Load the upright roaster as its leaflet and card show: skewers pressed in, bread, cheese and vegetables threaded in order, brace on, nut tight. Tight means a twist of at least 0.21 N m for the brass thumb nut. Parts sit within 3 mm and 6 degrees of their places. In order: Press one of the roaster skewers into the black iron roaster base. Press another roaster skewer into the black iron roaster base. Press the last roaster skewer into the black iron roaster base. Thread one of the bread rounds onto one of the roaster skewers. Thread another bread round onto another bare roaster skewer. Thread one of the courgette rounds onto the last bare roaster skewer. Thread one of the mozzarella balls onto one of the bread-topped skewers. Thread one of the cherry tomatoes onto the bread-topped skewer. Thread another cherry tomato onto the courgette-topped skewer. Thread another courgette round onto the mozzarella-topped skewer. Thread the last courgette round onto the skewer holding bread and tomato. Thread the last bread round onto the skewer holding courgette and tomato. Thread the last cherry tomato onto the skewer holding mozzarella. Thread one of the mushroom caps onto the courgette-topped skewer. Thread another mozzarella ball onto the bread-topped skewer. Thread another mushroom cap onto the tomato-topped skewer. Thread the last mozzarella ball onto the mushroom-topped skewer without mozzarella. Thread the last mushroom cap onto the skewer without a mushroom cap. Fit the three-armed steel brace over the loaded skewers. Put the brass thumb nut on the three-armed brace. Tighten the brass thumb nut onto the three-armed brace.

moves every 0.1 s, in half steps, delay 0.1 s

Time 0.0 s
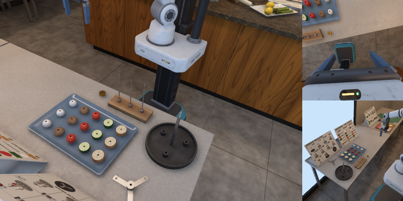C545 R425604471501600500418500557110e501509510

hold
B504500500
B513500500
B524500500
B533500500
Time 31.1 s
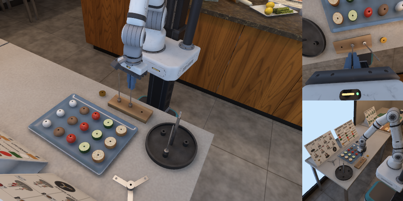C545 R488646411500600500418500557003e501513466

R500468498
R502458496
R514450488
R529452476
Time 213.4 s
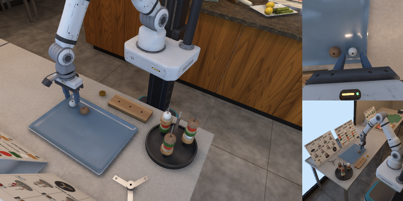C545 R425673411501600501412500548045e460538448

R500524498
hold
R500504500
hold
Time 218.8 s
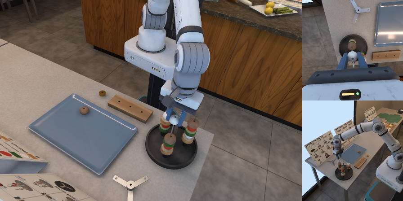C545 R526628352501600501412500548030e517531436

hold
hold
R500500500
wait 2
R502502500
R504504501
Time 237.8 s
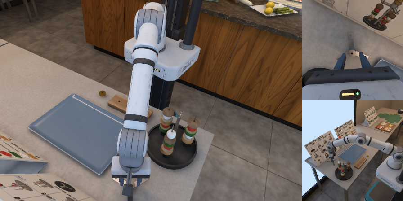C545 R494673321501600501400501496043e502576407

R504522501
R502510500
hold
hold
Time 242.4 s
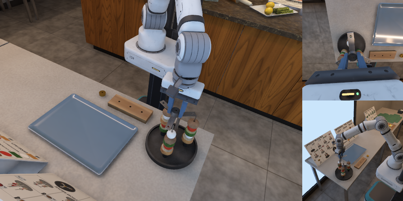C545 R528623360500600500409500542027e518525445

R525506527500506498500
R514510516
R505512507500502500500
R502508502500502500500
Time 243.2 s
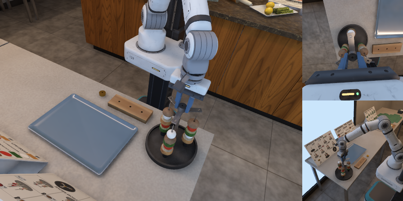C545 R533625366501600500411501547027e519523447

hold
R500500498
R498502498
R496504498
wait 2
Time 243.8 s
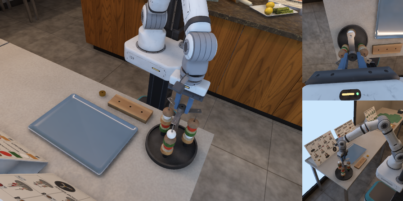C545 R532626365501600500411501546027e519524446

R500500502
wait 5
R502500500
hold
hold
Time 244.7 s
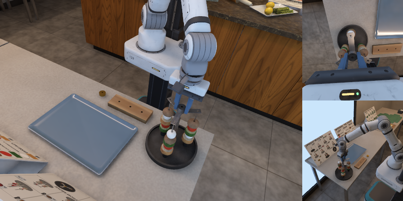C545 R532626365501600500411501547027e519524446

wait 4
R500500502
R500504502
R500506500
R500508500
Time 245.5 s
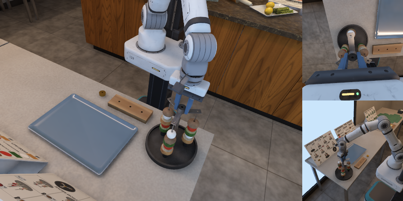C545 R532627365501600500411501546027e519524446

R500506500
R500504502
R500502500
R500502500
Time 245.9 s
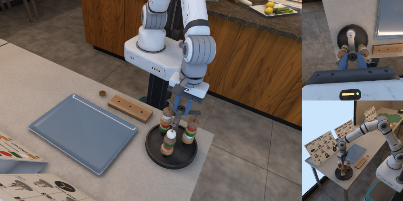C545 R532628365501600500411501546027e519524445

hold
hold
hold
R500500500
R500502500
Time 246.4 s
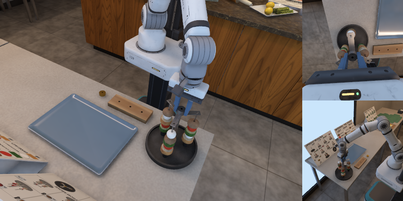C545 R532629365501600500411501546027e519524445

R500504500
R500506502
R500506502
R500506500
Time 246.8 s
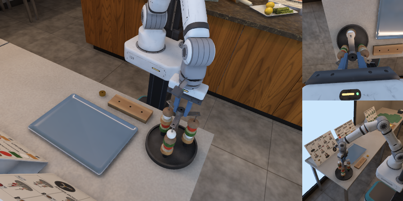C545 R532630365501600500411501546027e519525445

R500506500
hold
hold
hold
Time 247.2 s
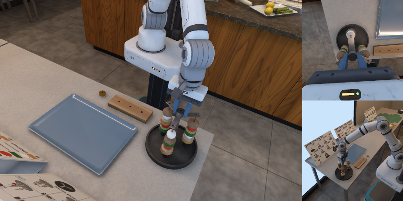C545 R532631365501600500411501546027e519525444

hold
R500500500
R500504502
R500506502
R498508500
R498510500
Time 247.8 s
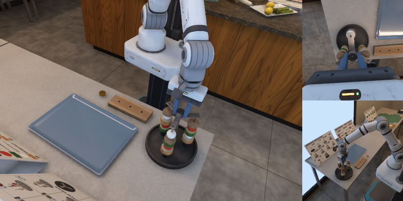C545 R532632365501600500411501546027e519525444

R500510500
R500510502
R500510502
R500508502
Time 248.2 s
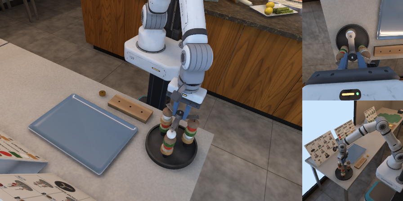C545 R532634365501600500411501546027e520526443

R500506500
hold
hold
hold
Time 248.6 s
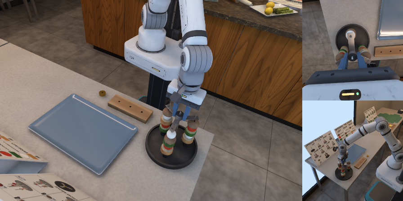C545 R532635365501600500411501547027e520526442

hold
hold
R500506500
R500508502
R500510500
hold
hold
R500506500
R500504500
R498500500
R498500500500500500517
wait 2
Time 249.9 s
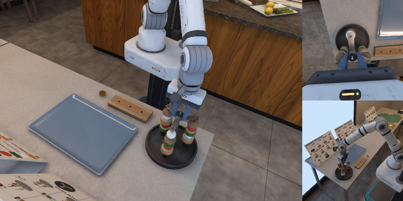C545 R532635365501600500411501547027e520526442

hold
hold
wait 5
R500492500
R500482500
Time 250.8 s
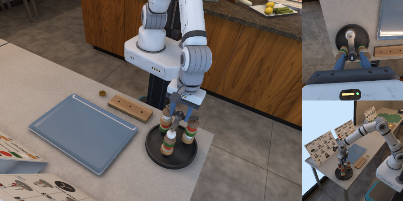C545 R532635365501600500411501547044e520526443

R500468500
R498458504500498500500
R491454511500490500500
R479462522500480500500
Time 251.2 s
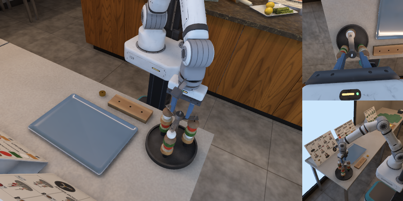C545 R532630365501600500411501546044e519525445

R468478532500470500500
R461492539500464500500
R458500543500462500500
R456502545502460500500
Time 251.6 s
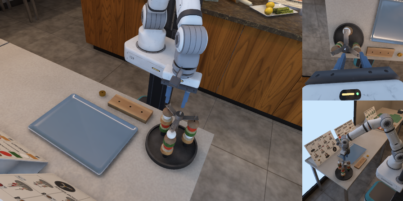C545 R525624372501600500403501525044e515519453

R456502543502460502500
R457500539500460502500
R457500539500462500500
R455500541500462500500
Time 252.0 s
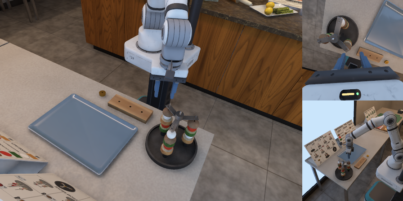C545 R516625381500600500400500496044e511516460

R457500541500462500500
R458500543500460500500
R457500541500460500500
R453502540502460502500
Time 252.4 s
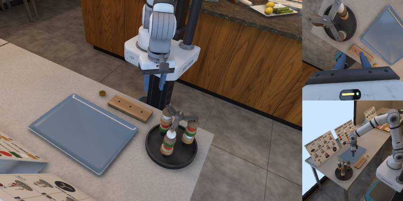C545 R508625388501600500404501472044e509513465

R453508540502462502500
R457512539500462500500
R459514537500460500500
R459516535500460500500
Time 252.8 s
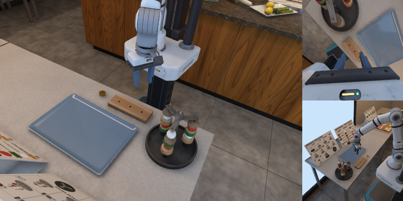C545 R498627397501600500417501444044e506511471

R459524535500460502500
R457530535500462502500
R457536535500462500500
R457538535500460500500
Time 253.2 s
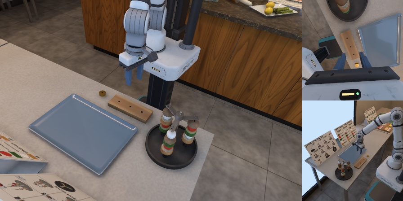C545 R489632404500600500436500423044e503511472

R458536533502460500500
R460534531500460502500
R459534533500462502500
R457536537500462500500
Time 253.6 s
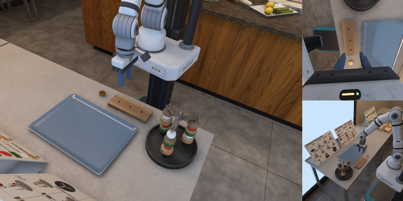C545 R480640411500600500461500408044e499512470

R457536539500460500500
R457538539500460500500
R457536535500460502500
R458534533500462502500
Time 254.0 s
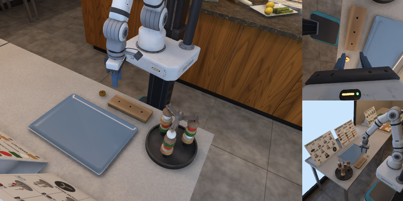C545 R472647418500600500488500401044e493514468

R456534533500460502500
R455534535500460500500
R455534535502460500500
R456534533502462500500
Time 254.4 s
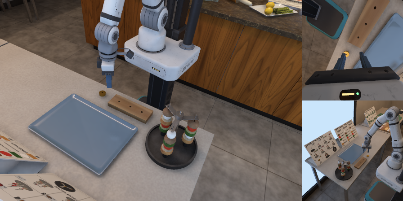C545 R464654424500600500513500401044e488516466

R460540531500462502500
R466550528500462502500
R475562521500464500500
R485568510500470500500
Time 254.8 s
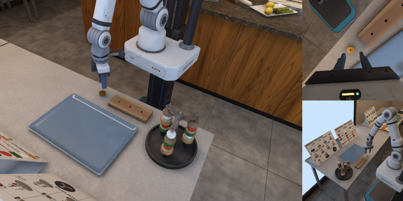C545 R455664431500600500543500410044e476522460

R493562505500478500500
R499548504500484502500
R502534502500488502500
R502524500500492500500
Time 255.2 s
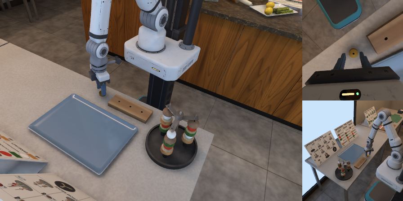C545 R453675432500600500555500417044e470528454

R500512498
hold
R500500500
hold
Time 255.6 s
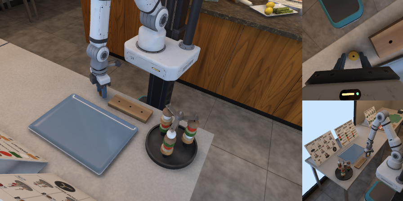C545 R453678432500600500558500419044e468530451

hold
hold
R502500500500502500500
R502500500500506500500
R502500500500512500500
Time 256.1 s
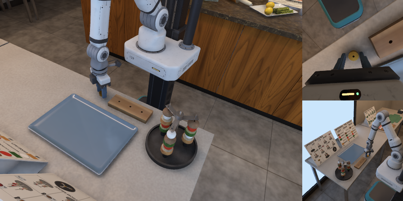C545 R454678432500600500558500418044e468530451

R502500500500516500500
R504500499500522500500
R504500499500526500500
R502500498500524500500
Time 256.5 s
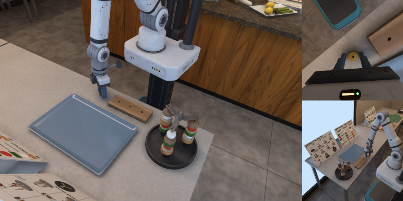C545 R454678432500600500548500412044e469530451

R500500498500520500500
R500500498500514500500
R502500498500508500500
hold
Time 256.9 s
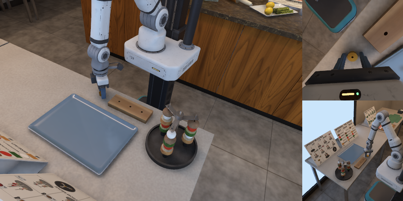C545 R454678432500600500534500406044e469530451

hold
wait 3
R500500502500502500495
R500502502
R500502502500500500495
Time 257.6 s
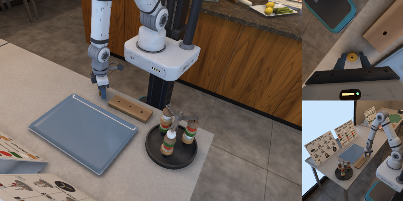C545 R454678432500600500533500405039e469531451

R500500502500498500495
R500498502500500500495
R500500500500500500495
hold
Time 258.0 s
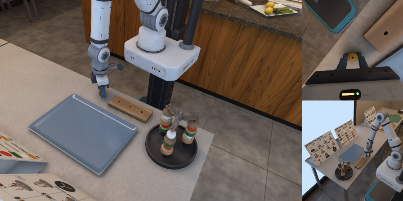C545 R454679432500600500533500406032e469531451

hold
R500500500500500502495
hold
hold
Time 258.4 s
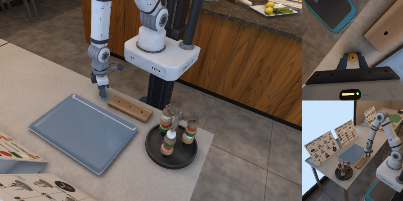C545 R454679432499600500533501406032e469531451

hold
R500492500
R500482500
R500470500
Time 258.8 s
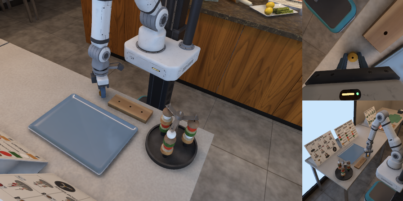C545 R454678432499600500533501406032e469530451

R498458500
R502444498500498498500
R509436491500496498500
R525430477500488500500
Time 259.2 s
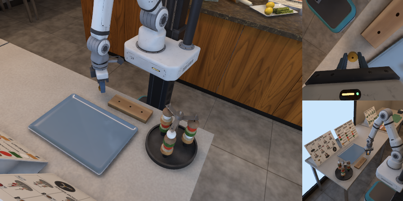C545 R455667431500600500535500406032e476522459

R541430463500482500500
R554434452500476500500
R561440449500472500500
R563442448500472498500
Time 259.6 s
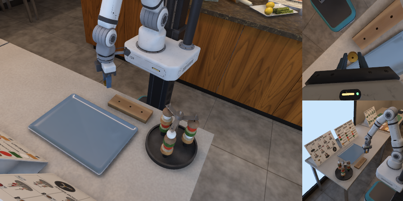C545 R464654424499600500547501411032e486517464

R561444447500472498500
R559444445498470498500
R561444445498470500500
R564444444500472500500
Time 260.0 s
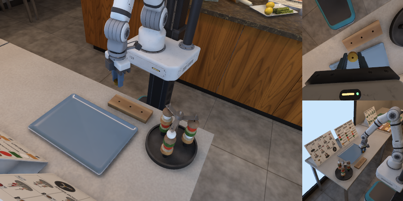C545 R476643413499600500564500423032e496513468

R566448444500472498500
R564446442500470498500
R564446444500470498500
R566450444500472500500
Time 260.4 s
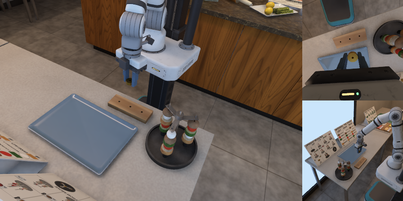C545 R492630400499600500580501440032e504512470

R566462444500472500500
R570472440500470498500
R575482437498470498500
R575490435498472500500
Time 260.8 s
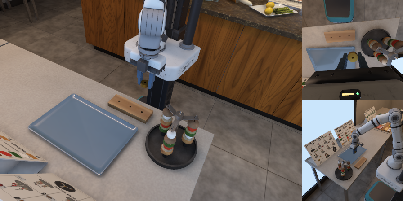C545 R506624388499600500591501458032e508513465

R575498437500472500500
R571500434500472498500
R569500434500472498500
R562498439498476500500
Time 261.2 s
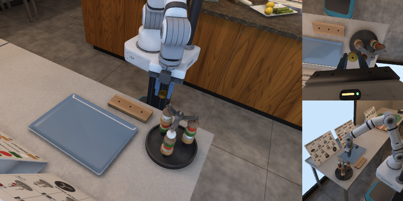C545 R520623377499600500597501475032e512517457

R555500451498478500500
R545500463498482498500
R534504474500488498500
R522510485500492500500
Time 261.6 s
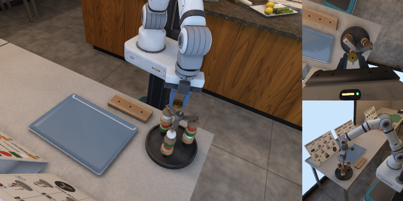C545 R531624367500600500600500490032e518522448

R511512491
R502508496
R500502498
hold
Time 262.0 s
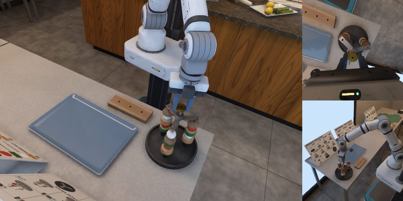C545 R532626366500600500600500492032e519524446

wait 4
R500502500
R502504498
R504506499
R504506499
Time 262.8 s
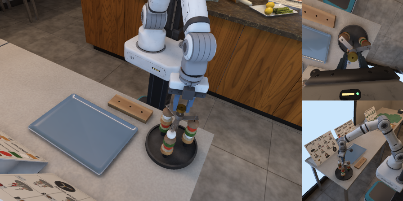C545 R533626365500600500600500492032e519524446

R504504501
R502502500
hold
R500500500
hold
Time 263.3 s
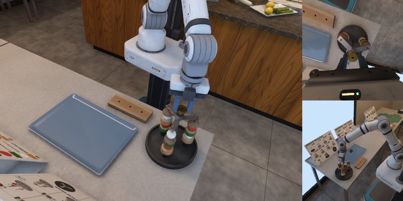C545 R533627365500600500600500492032e519524445

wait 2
R500502500
R500504498
R500506498
R500510498
R500514498
hold
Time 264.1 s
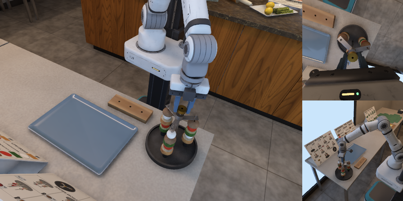C545 R533627365500600499600500492032e519524445

R502514500
R502514500
hold
hold
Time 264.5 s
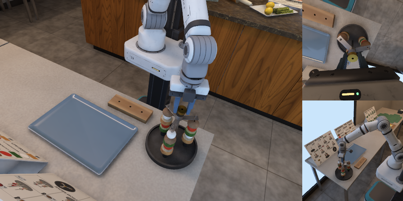C545 R533628365499600499600501492032e519525445

hold
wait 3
R500502500
hold
R500500502
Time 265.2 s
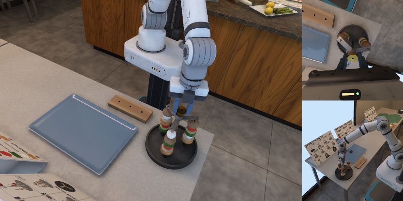C545 R533629365499600500600501492032e519525444

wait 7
R502500502500500500514
R502500502500500500507
hold
hold
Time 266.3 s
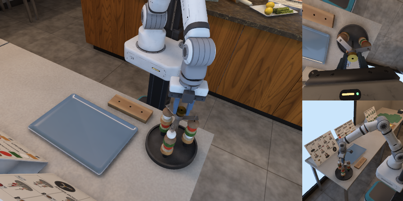C545 R533629365499600499600500492033e519525445

hold
hold
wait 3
R498500498
hold
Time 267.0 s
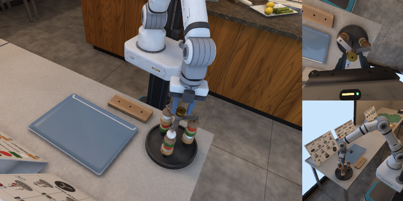C545 R533630365500600499600500492039e519525445

hold
R500500500500500500496
hold
hold
hold
